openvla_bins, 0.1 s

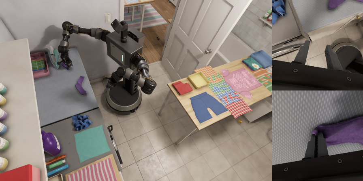R -762 -254 1760, -12 54 83, -77 -58 27, 3. L -271 -23 1399, -58 46 67, 13 -76 63, 38. Base. Camera 2238, 9 -56 -83

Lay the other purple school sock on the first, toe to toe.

131 126 121 128 128 128 8 128 128 128 128 128 128 89 128 128 128
